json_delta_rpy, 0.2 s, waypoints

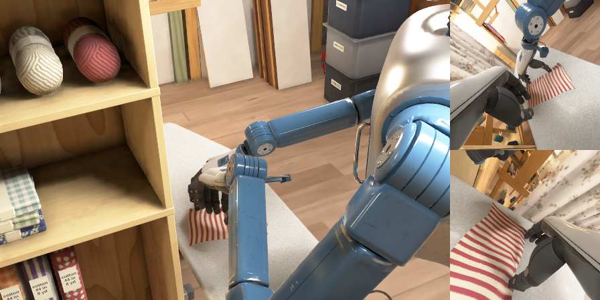R 663 -334 902, 10 -13 -99, 91 41 4, 120, tips 22 -4 176, 29 137 178, 5 137 178, -18 138 172, -39 136 151. L 565 -147 1030, 17 1 -99, -64 76 -10, 24, tips 21 -44 176, 30 -89 178, 5 -89 178, -17 -90 173, -39 -92 155. Camera 84 985 2028, 32 -78 -54, -93 -36 -5

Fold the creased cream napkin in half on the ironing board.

{"right": {"position": {"x": 0.0, "y": 0.2, "z": 0.0}, "rotation": {"roll": 0.0, "pitch": -0.1, "yaw": 0.0}, "thumb": {"thumb_x": 0.4, "thumb_y": -0.3, "thumb_z": -0.1}, "index": {"index_x": 0.0, "index_y": 0.1, "index_z": 0.0}, "middle": {"middle_x": 0.0, "middle_y": -0.1, "middle_z": -0.1}, "ring": {"ring_x": 0.1, "ring_y": 0.2, "ring_z": 0.0}, "little": {"little_x": -0.3, "little_y": 2.1, "little_z": -0.5}}, "left": {"position": {"x": 0.0, "y": 0.1, "z": 0.0}, "thumb": {"thumb_x": 0.3, "thumb_y": -0.5, "thumb_z": 0.3}}}
